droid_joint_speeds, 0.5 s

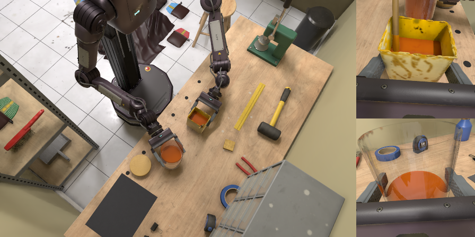R joints -7 25 -1 98 18 -19 23, 612 -423 92, 93 -33 -17, -34 -94 0, 99. L joints 77 -1 -127 45 15 36 -90, 601 -188 56, 3 -90 -43, -100 -3 0, 91. Torso joints 790. Camera 729 -613 1157, -18 31 -93, 81 58 3

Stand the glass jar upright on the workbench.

[0.01, 0.00, -0.01, -0.02, 0.00, 0.02, 0.00, 0.20, 0.00, 0.00, 0.00, -0.01, 0.00, 0.00, 0.00, 0.25, 0.000]
